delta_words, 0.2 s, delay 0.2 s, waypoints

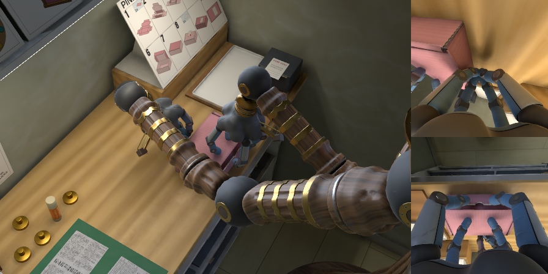R 118 1099 882, -11 99 7, -97 -9 -23, 66, tips 0 -43 179, 43 0 179, 1 43 179, -43 0 179. L -29 1133 956, 47 84 27, -84 52 -18, 0, tips 0 7 180, 9 -2 181, 0 -11 179, -10 -2 180. Base. Camera 1983, 3 77 64, 100 -4 0

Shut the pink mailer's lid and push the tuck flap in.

R right 2 down 8 near 1 tipaway 0 close 1t500499500i500500500m501499500r500500500 L right 1 up 1 tipaway 0t500475483i464502473m500534474r536501473 B500500500
